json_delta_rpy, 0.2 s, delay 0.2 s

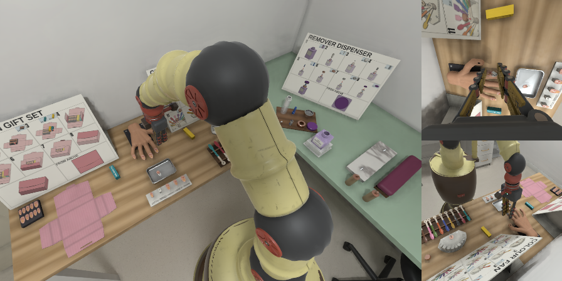R 611 184 888, 19 6 -98, -94 -29 -20, 28. Camera 46 167 1590, 54 -21 -81, -36 -93 0

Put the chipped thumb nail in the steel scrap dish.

{"arm": {"position": {"x": -42.8, "y": 4.7, "z": -15.5}, "rotation": {"roll": -0.9, "pitch": 4.1, "yaw": -1.6}, "grip": 0.15}}
